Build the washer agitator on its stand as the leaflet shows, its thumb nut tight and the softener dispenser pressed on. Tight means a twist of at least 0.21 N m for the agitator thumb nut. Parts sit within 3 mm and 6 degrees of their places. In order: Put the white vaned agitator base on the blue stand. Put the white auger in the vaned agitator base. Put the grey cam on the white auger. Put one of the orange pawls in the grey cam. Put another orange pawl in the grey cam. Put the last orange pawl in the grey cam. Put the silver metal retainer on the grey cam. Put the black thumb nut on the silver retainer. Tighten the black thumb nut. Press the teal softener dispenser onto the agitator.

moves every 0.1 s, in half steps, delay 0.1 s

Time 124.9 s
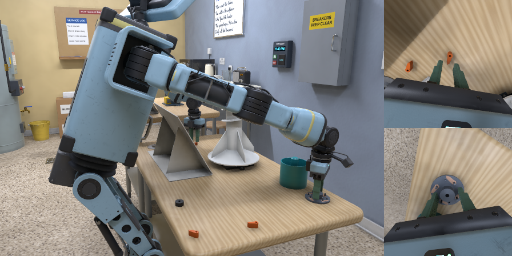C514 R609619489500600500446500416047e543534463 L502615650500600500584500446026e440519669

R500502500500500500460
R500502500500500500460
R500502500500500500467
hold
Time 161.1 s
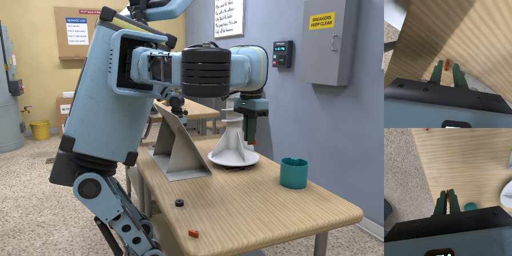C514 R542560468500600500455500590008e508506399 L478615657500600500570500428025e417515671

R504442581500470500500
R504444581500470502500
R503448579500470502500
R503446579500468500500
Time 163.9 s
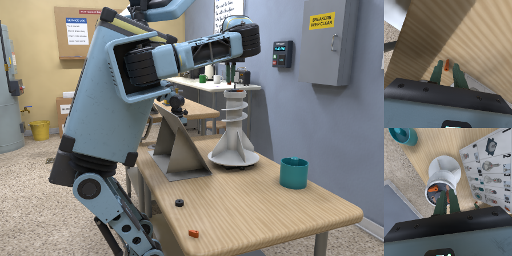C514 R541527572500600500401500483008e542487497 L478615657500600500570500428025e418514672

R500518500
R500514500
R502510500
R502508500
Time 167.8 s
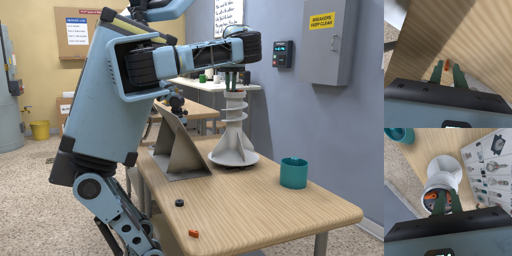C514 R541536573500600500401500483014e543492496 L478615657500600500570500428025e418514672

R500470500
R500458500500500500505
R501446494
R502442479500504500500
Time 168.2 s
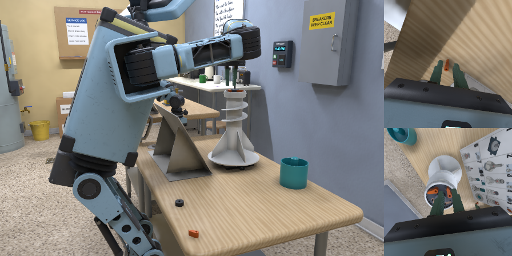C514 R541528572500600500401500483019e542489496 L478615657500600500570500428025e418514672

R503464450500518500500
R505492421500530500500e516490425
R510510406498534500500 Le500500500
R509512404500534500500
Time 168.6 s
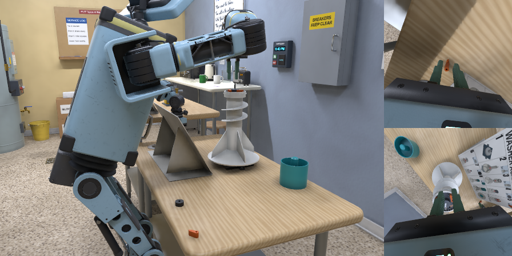C514 R542522560501600500400501499019e544485487 L479614657500600500570500428025e418514671

R507520404498534502500e509512404
R506512405500534500500
R507518404498532500500
R509520402498534502504
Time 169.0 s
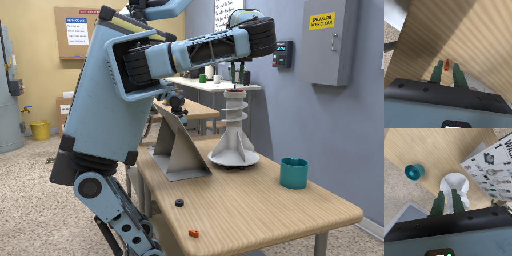C514 R544526539501600500403500524019e546486466 L478615657500600500570500428025e418513671

R509514402500534500500
R506518405500534500500
R502524407498534500500
R500528408498536500500
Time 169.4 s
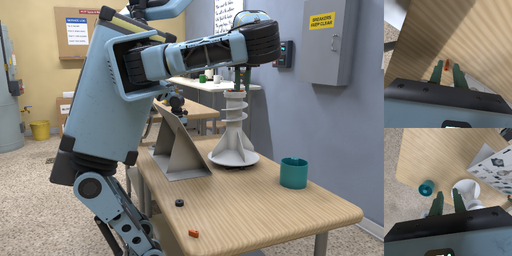C514 R545530518500600501412500548023e543490445 L478615657500600500570500428025e418514671

R499532412500536500500e460516413
R495536413500536500503
R490542416498536502500
R484548420498536502500
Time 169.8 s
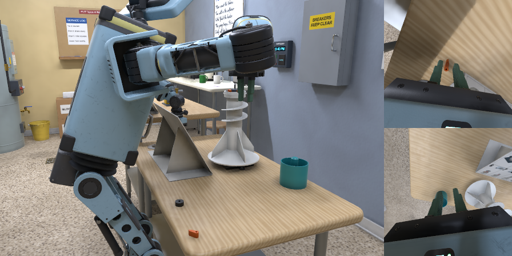C514 R545537499500600500428500570026e534495425 L478615657500600500570500428025e418514671

R482556420500536500497
R481560422500536500500
R478562427500534500500
R477564431500534500500
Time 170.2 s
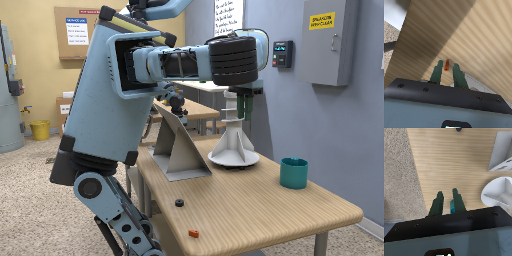C514 R541550481500600500450500587023e521501409 L478615657500600500570500428025e418514671

R475566434498534500500
R475566434498534500500
R475564434500534500505
R473562434500534500500e422510462
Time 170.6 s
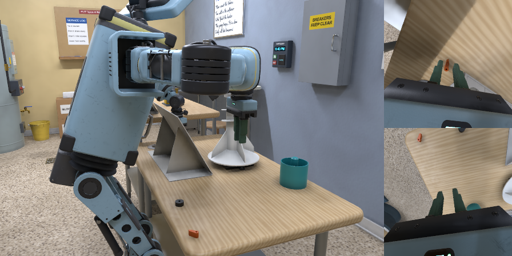C514 R535564467500600500474500596023e506505398 L478615657500600500570500428025e418514671

R473562432500534500497
R473562434500534498500
R470562437500536498500e430496479
R464568440500536500500
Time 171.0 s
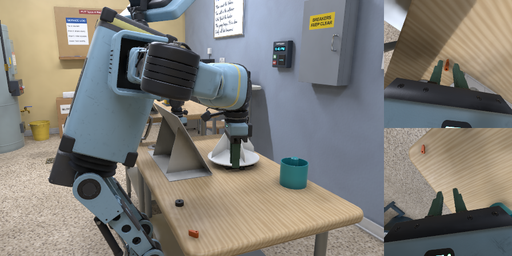C514 R529578452500600500500500600025e489506391 L478614657500600500570500428025e418514672

R461566445500536500500
R457560452500532500500 L500500500
R446560461500528500500e456492493
R436560469500522500500
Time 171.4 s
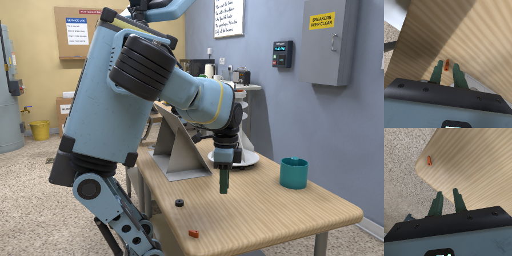C514 R520592441500600500525500597025e477504388 L478615657500600500570500428025e418515672

R434554480500518500500
R435546486500518500500
R441538491500516500500
R447534493500514500500
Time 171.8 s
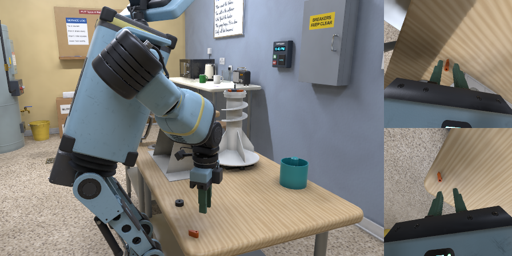C514 R506603437500600500539500592025e471502387 L478615657500600500570500428025e418514671

R458532495500512500500e509498502
R471534496500508500500
R483534498500504500500e533504503
R492528500
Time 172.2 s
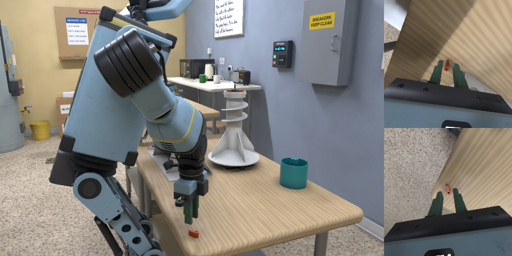C514 R498611436500600500546500589025e471502387 L478615657500600500570500428025e418514671

R496518501e528504504
R500512500
hold
hold
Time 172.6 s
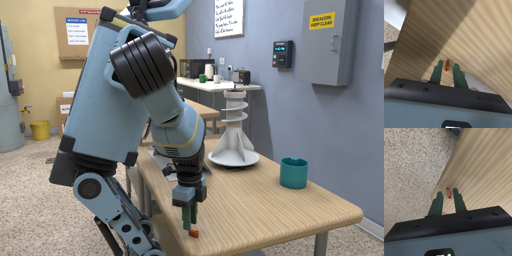C514 R497615436500600500546500589025e477503388 L478615657500600500570500428025e418514671

hold
L500502500
L500504500500500500497
L500508500500502500507
L500512500500502500506
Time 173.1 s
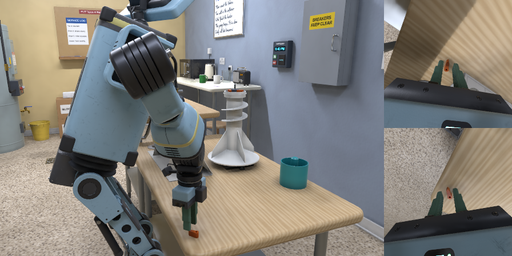C514 R497615436500600500546500589025e477503388 L478615657500600500570500428022e418514671

L500514500
L500514500
L500512500
L500508502
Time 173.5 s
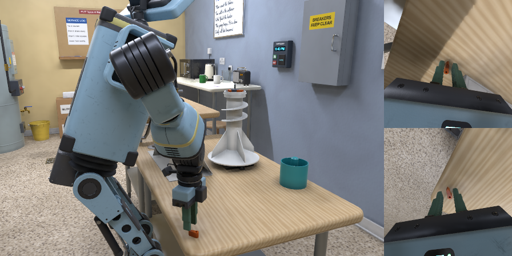C514 R497615436500600500546500589025e477503388 L478618657500600500569500428019e419515671

L500506502
L502504500500500500503
hold
L500500500
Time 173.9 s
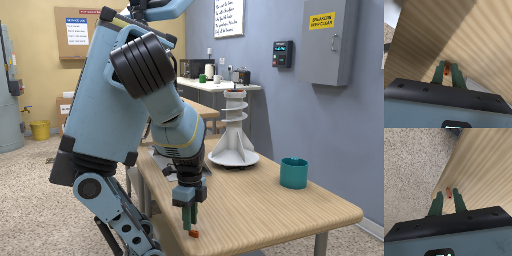C514 R497615436500600500546500589025e477503388 L479619657500600500569500428022e420516671

L500500500500500500478
hold
L500500500
hold
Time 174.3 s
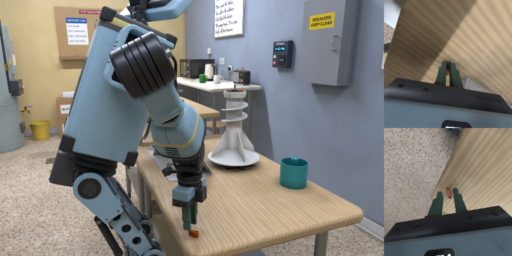C514 R497615436500600500546500589025e477503388 L479619657500600500569500428009e420516671

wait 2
L500492500
L502482500
L502468500500498500500
L502456502
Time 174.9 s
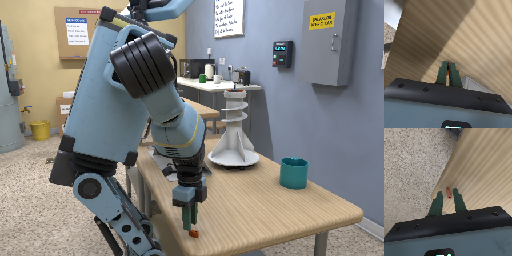C514 R497615436500600500546500589025e477503388 L479618657500600500569500428008e419515671

L504438501500496500500
L504426501500496500500
L507414503500496500500
L508408500500496500500
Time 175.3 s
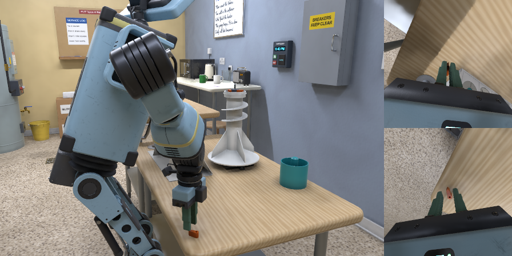C514 R497615436500600500546500589025e477503388 L480605657500600500571500430008e414512671

L510404500500494502500
L514402499498494502500
L519404494498496500500
L524404489500494500500
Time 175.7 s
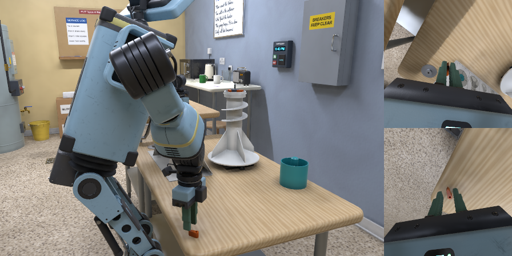C514 R497615436500600500546500589025e477503388 L482584657500600500574500432008e409508671

L529408481500486502500
L535412474500480502500e538476506
L545416470500476500500
L550420466500476500500
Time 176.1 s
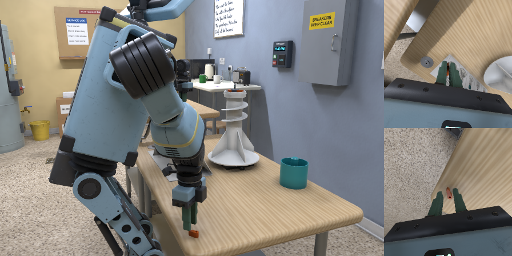C514 R497615436500600500546500589025e477503388 L488564654500600500580500440008e413504672

L554424459500478500500
L558428456500478500500
L556430457498476500500
L552430458498476500500
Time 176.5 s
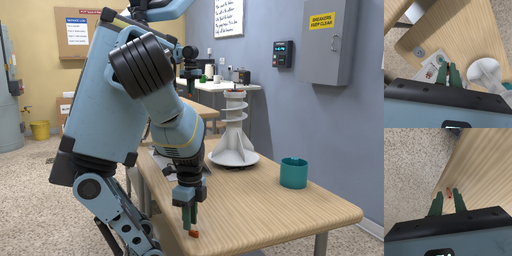C514 R497615436500600500546500589025e477503388 L499547645500600500589500454008e427498672

L553432453500478500500
L556438449502478500500e572456476
L561446443500476500500
L564450439500476498500
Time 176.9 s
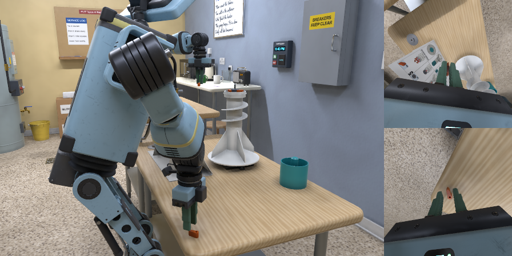C514 R497615436500600500546500589025e477503388 L511532635500600500596500471008e443490668

L564464437500478500500
L561470433500480500500
L561482433500480500500e570474454
L559490434500482498500
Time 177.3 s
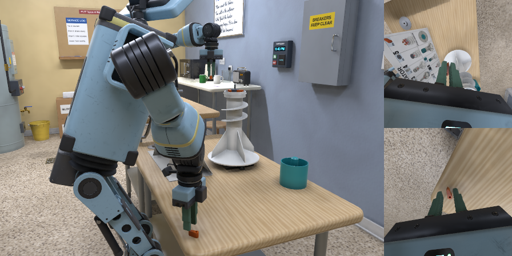C514 R497615436500600500546500589025e478503388 L525523621499600500599501488008e460483659

L554496437500484498500
L550500440500484498500
L547502445500486500500
L544500447500486500500e545488453
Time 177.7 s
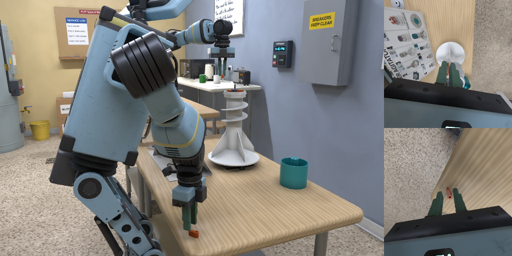C514 R497615436500600500546500589025e478503388 L537522607500600500600500501008e473480649

L542500448500488500500
L538498451500488498500
L537498455500490498500
L534504460500490500500
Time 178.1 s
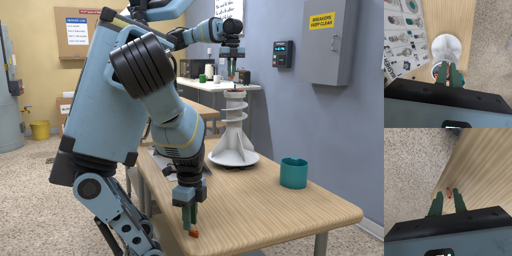C514 R497615436500600500546500589025e477503388 L546522596500600500599500511008e483479638

L530510467500490500500
L523516472500492498500
L515524484
L507530492e505508497
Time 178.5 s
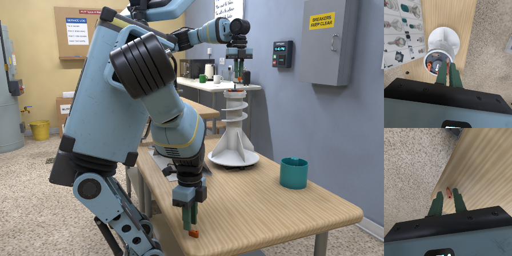C514 R497615436500600500546500589025e477503388 L552524588500600500598500518008e489480630

Re506498501 L502530500
L498524500
L500516502
L498524502
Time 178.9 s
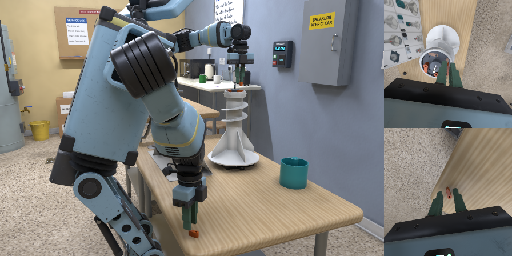C514 R497614436500600500546500589025e478502388 L553529587501600500598499518008e489480630

L500510500
L500506500
hold
hold
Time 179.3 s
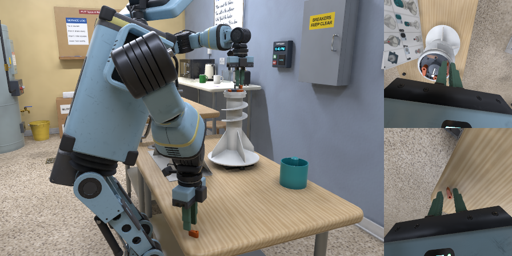C514 R497615436500600500546500589025e478502388 L553532588500600500598500518008e489482631

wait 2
L500502498
hold
L500504498
L500506500
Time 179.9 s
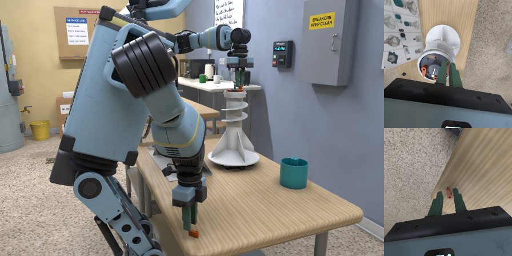C514 R497615436500600500546500589025e478502388 L553533587500600500598500518008e489483631

L498506500
L498506500
L500506500
L500504500
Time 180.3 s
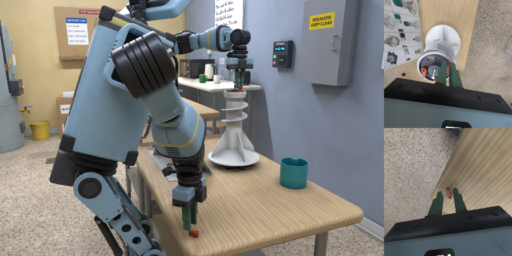C514 R497615436500600500546500589025e478502388 L553534587500600500598500518008e489483631

L500502500
L500502500
hold
hold
hold
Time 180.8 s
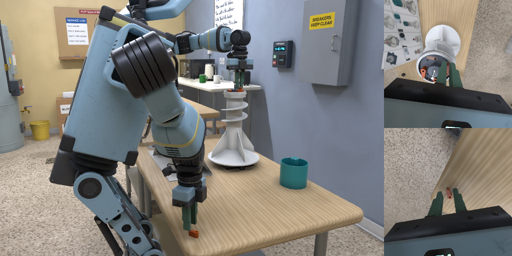C514 R497615436500600500546500589025e478502388 L553535587500600500598500518008e489484631

hold
L500502500
L500504498
L500506498
L500506500
L498506500
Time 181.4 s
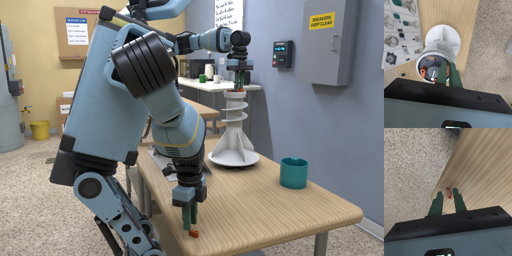C514 R497615436500600500546500589025e478502388 L553536587500600500598500518008e490484631

L498504500
hold
hold
L500500500500500500515
L500500500500500500506
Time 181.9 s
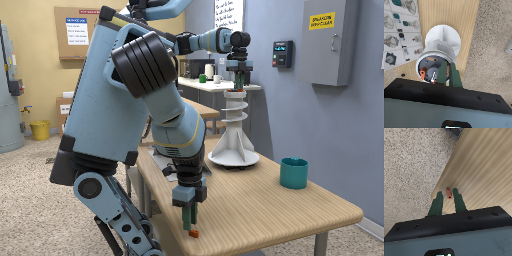C514 R497615436500600500546500589025e478502388 L553536587500600500598500518008e489484632

hold
hold
hold
hold
L500490502
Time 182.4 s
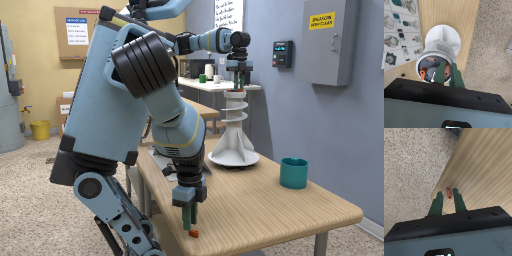C514 R497615436500600500546500589025e478502388 L553536587500600500598500518014e489484632

L500480502
L500468500
L498458502500500500503
L494444510
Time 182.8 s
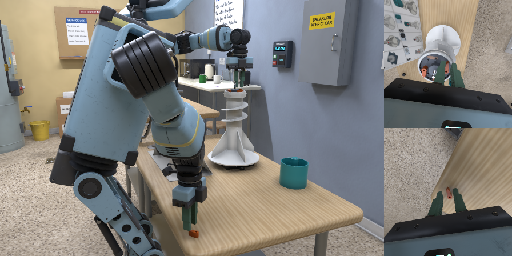C514 R497615436500600500546500589025e478502388 L553532587500600500598500518014e489483631

L484440522500500500506
L465466547500498502500
L448500569500496502500e449498567
L440518579500496500500
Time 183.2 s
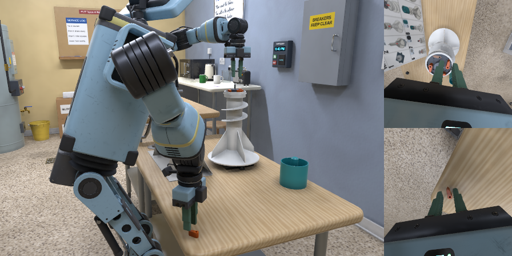C514 R497615436500600500546500589025e478502388 L549522593500600500598500518020e485479635

L440520579500496500505
L441516575500496500500
L440520573500496502503e431512560
L440520573500496502500
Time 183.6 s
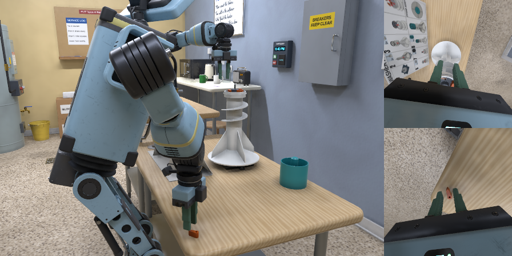C514 R497615436500600500546500589025e477503388 L536526610501600500598499521025e471482651

L441518575500494500503
L438520579
L438522581500496502503e419520542
L435526576500496502500
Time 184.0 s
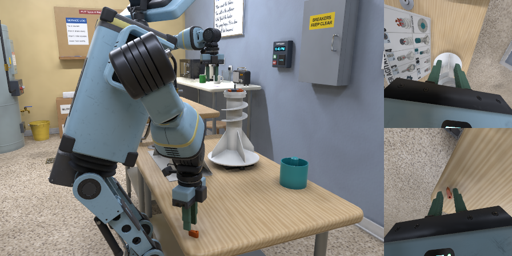C514 R497615436500600500546500589025e477503388 L523530626501600500597499525031e455486662

L435530570500496500503
L434538562500496500500
L435544557498496500500
L436554551496496499500
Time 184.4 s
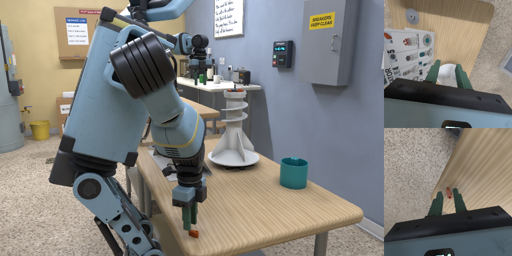C514 R497615436500600500546500589025e477503388 L509537641501600500596499528037e437492669

L434562545494496499503
L434564537494498499500
L435568531493498497500
L438570524493496497500
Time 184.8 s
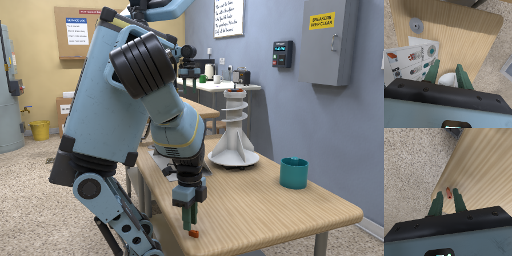C514 R497615436500600500546500589025e477503388 L494550651501600496595500530040e419500672

L441570521494496499504
L443570521494498499500
L441572521493498497500
L437574520493498497500
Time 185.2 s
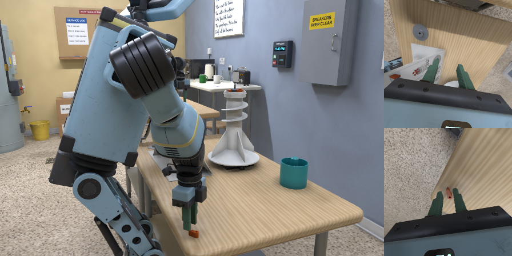C514 R497615436500600500546500589025e477503388 L481565656503600491595500532044e403505670

L434574519493498497504
L437572510493496497500
Re500502500 L439570503495496497500e451510480
L441570493496498499500
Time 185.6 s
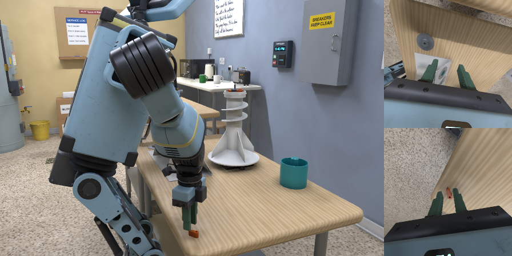C514 R497615436500600500546500589025e477503388 L468581660505599485594500534048e390507666

L443566482
L446558471500500500500
L455548465
L461544462e481504490
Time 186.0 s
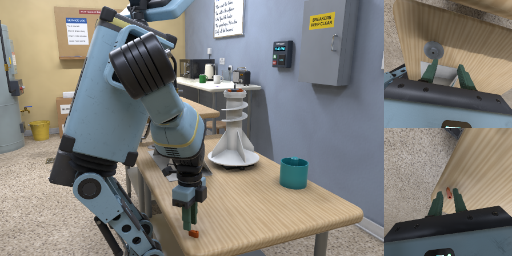C514 R497615436500600500546500589025e477503388 L455595656506598484594500535048e382508662

Re506498501 L465540461
L472538467e498502498
L483538477
L490538484e523500511
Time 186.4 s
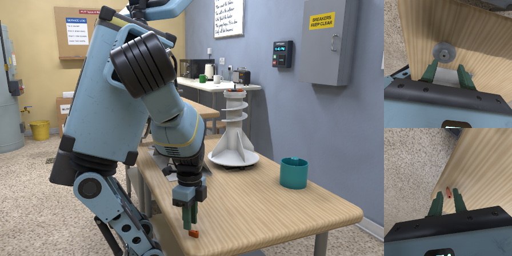C514 R497614436500600500546500589025e478502388 L448604648506599484594500535048e380508661

L497532488
L501528494
L501522496
R500500500 L501516496
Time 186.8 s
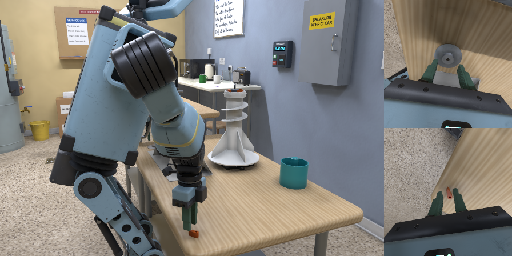C514 R497615436500600500546500589025e478502388 L447612646506598484594500535048e385508664

L500510498
L500506500
hold
hold
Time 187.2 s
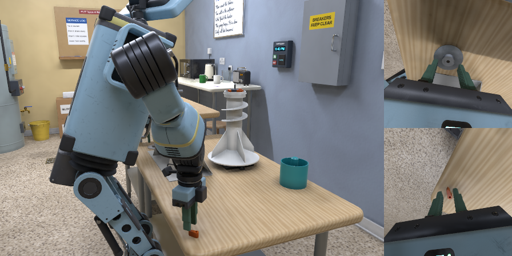C514 R497615436500600500546500589025e478502388 L447614645506598484594500535048e387508665

hold
R500502500
R500504500500500500497
R500508500500500500507e517502504
R500512498500500500505
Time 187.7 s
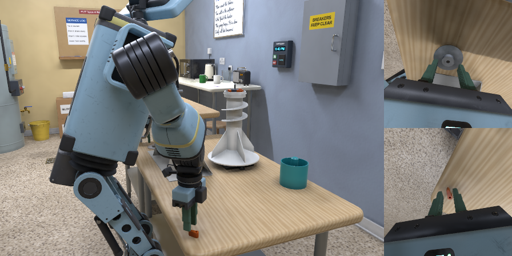C514 R497615436500600500546500589022e478503388 L447614645506598484594500535048e387508665

R500514498
R500514500
R500510502
R500506500500502500500
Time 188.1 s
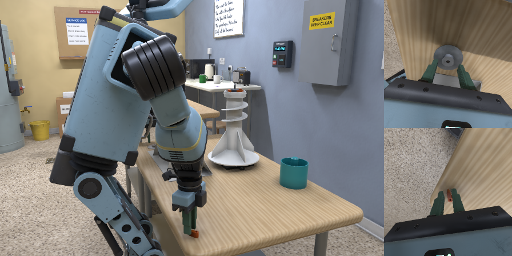C514 R497618436500600500546500589019e482504389 L447614645506598484594500535048e387508665

R500504500
R500504500500500500503
hold
R500502500500500500495
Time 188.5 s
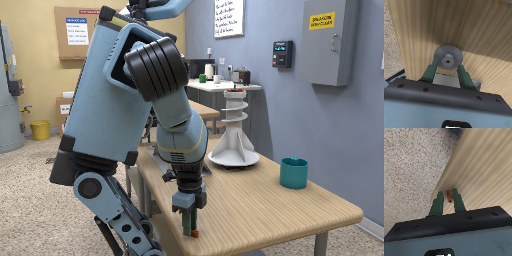C514 R497619436500600500546500589022e483504389 L447614645506598484594500535048e387508665

R500500500500500500478
hold
hold
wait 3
R500492500
